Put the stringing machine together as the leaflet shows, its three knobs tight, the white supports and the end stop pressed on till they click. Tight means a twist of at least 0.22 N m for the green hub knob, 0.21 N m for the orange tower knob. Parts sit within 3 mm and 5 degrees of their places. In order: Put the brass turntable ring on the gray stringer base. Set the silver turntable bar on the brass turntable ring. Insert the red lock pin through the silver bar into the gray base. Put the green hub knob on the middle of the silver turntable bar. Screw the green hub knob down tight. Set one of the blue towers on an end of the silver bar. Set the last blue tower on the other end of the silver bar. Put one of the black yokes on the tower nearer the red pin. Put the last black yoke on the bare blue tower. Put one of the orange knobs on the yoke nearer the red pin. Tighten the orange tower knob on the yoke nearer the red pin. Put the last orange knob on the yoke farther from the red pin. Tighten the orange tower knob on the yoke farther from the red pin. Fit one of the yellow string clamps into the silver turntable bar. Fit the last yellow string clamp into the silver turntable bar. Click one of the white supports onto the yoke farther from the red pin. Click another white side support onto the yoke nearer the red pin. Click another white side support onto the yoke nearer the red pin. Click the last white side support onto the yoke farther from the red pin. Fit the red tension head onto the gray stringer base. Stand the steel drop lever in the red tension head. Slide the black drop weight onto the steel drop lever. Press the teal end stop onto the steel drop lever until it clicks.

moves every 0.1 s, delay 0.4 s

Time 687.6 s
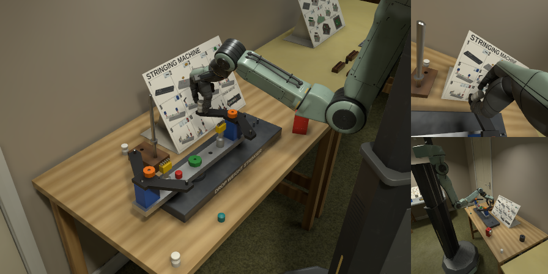C536 R496681536496600504454494588023t519526648i520586650m508552587r486549578e591645471

R500485500
R498478501500501500500
R491473502499503500500
R483471502499505500500
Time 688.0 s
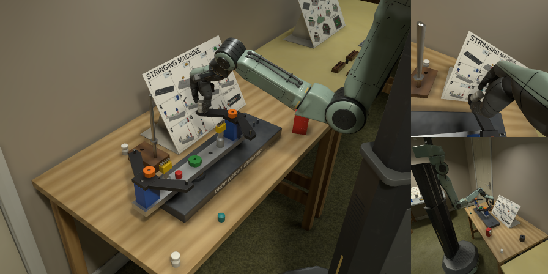C536 R496679536496600504454494588023t519527648i519586650m508552589r486548579e591645471

R474472503498508500500
R468474503498510500500
R464475503498511500500
R464477502497511501500
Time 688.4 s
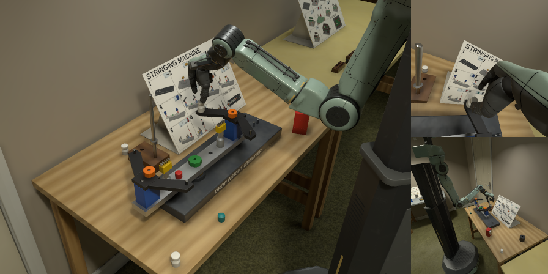C536 R494670536496600504456495590023t519527648i519586650m508552589r486548580e587645473

R464477502498511501500
R465478501498511501500
R467483498499512502500
R469489496500512502500
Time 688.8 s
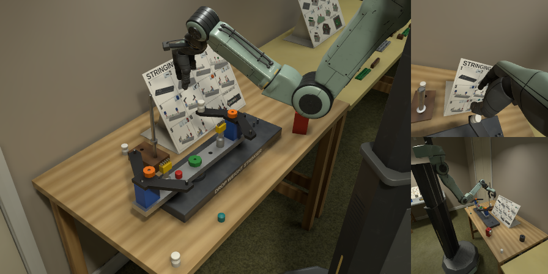C536 R477657537495600501473498596023t519527648i519586650m508552589r486548580e565637480

R470493494500512503500
R471494493500513503500
R472495493501513503500
R472495494501512503500
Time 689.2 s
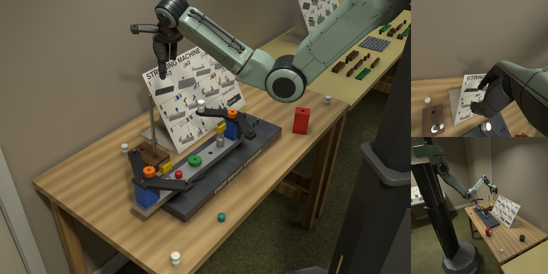C536 R462650536493600500491499600023t519527648i519586650m508552589r486548580e549627482

R472495494501512503500
R472495494500513503500
R472495494500512504500
R473495494501511503500
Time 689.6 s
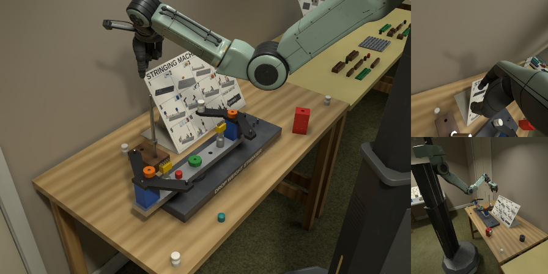C536 R451648534490599502508499600023t519527648i519586650m508552589r486548580e540620481

R478496494501510502500
R483496496500508502500
R489497498500505502500
R494498499500503502500
